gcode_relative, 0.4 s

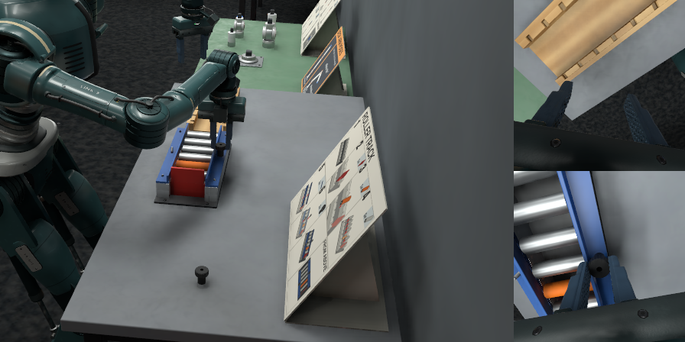R 466 -9 86, 0 0 -100, 100 3 0, 25. L 322 411 152, 0 0 -100, -76 -65 0, 66. Base. Camera 650 -1512 858, -5 87 -49, 99 9 5

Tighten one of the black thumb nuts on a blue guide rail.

T1 G91 G1 X0.0 Y0.0 Z0.0 A0.0 B0.0 C-0.5 S39.5
